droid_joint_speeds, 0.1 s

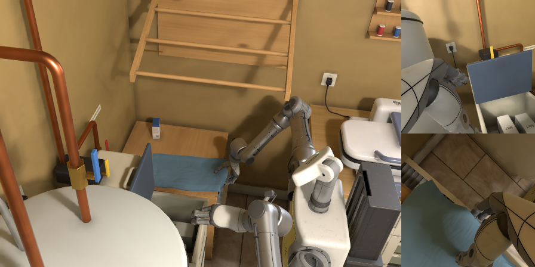R joints 13 100 -62 115 67 -31 -149, 426 -609 -6, 74 6 -67, -67 -5 -74, 52, tips 13 17 134, 25 85 135, 6 85 135, -11 85 131. L joints 110 96 -48 134 -83 77 -92, 389 166 555, 34 -40 -85, -94 -12 -32, 104, tips 9 10 133, 25 -112 135, 6 -113 135, -11 -113 131. Torso joints 447. Camera 329 1039 1595, 10 -77 -63, -99 -16 4

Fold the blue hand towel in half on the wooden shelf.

[-0.01, 0.03, 0.00, 0.02, 0.00, 0.01, 0.00, 0.52, 0.005, 0.019, 0.008, 0.000, -0.016, 0.000, 0.000, 0.000, 0.000, 0.000, -0.015, 0.000, 0.00, 0.00, 0.00, 0.00, 0.00, 0.00, 0.00, 0.00, 0.000, 0.000, 0.000, 0.000, 0.000, 0.000, 0.000, 0.000, 0.000, 0.000, 0.000, 0.000, 0.000]
